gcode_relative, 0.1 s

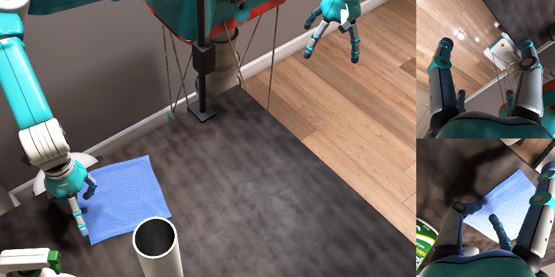R 323 -647 56, 0 1 -100, 26 97 1, 22, tips 0 -18 123, 96 0 109, 0 18 123, -92 0 112. L 419 -5 241, 0 0 -100, 0 -100 0, 126, tips 0 73 123, 73 0 123, 0 -73 123, -73 0 123. Camera 846 -671 853, -48 36 -80, 60 80 0

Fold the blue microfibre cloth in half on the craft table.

T1 G91 G1 X-0.1 Y0.0 Z-11.5 A0.0 B0.0 C0.0 S22.1
